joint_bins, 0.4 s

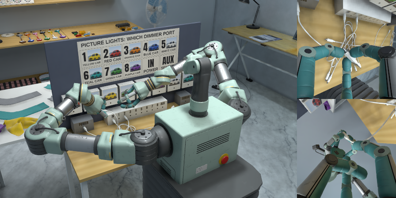R joints 118 27 -124 112 -119 -1 112, 508 79 225, 25 86 -45, -92 7 -37, 34, tips 0 29 103, 20 11 147, -20 12 146. L joints 90 57 -79 113 -106 68 -18, 534 166 181, 38 -55 -74, 41 -62 67, 13, tips 0 15 132, 12 -7 132, -12 -7 132. Torso joints 280. Base. Camera -667 623 924, 76 -45 -47, -51 -86 0

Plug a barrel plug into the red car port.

128 128 128 128 128 128 128 60 128 128 128 128 128 128 128 128 128 124 126 131 123 138 122 113 0 128 128 128 128 128 128 128 128 128 128 128 128 128
